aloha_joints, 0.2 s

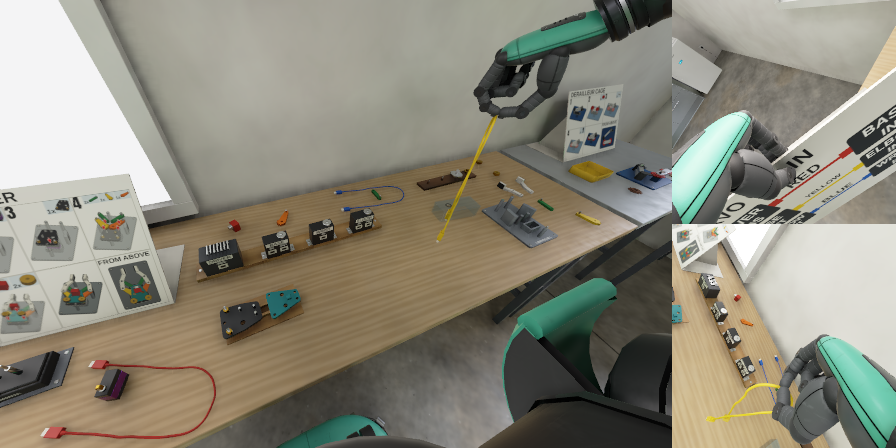R joints 129 98 -88 107 111 -87 -21, 376 -419 402, 9 1 -100, 81 58 8, 0, tips 18 39 107, 19 51 108, 7 45 63, -10 43 56, -22 42 51. L joints 97 140 -56 113 86 -100 32, 104 623 380, -7 -14 -99, -45 -88 15, 0, tips 14 -39 124, 19 -52 125, 4 -52 124, -13 -50 122, -27 -54 109. Torso joints 296. Base. Camera 110 -32 535, 66 -29 -69, -38 -93 3
[1.691, 2.447, -0.982, 1.967, 1.495, -1.745, 0.561, 0.00, 0.014, -0.039, 0.124, 0.019, -0.052, 0.125, 0.004, -0.052, 0.124, -0.013, -0.050, 0.122, -0.027, -0.054, 0.109, 2.255, 1.718, -1.532, 1.875, 1.932, -1.516, -0.364, 0.00, 0.018, 0.039, 0.107, 0.019, 0.051, 0.108, 0.007, 0.045, 0.063, -0.010, 0.043, 0.056, -0.022, 0.042, 0.051, 0.296, 0.000, 0.000, 0.000]

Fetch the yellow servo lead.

[1.689, 2.446, -0.976, 1.970, 1.497, -1.749, 0.564, 0.00, 0.016, -0.057, 0.117, 0.019, -0.038, 0.119, 0.004, -0.050, 0.123, -0.012, -0.048, 0.121, -0.027, -0.054, 0.109, 2.254, 1.719, -1.533, 1.871, 1.933, -1.516, -0.368, 0.01, 0.018, 0.046, 0.103, 0.020, 0.045, 0.104, 0.007, 0.044, 0.063, -0.011, 0.043, 0.056, -0.021, 0.041, 0.051, 0.296, 0.001, 0.048, 0.001]
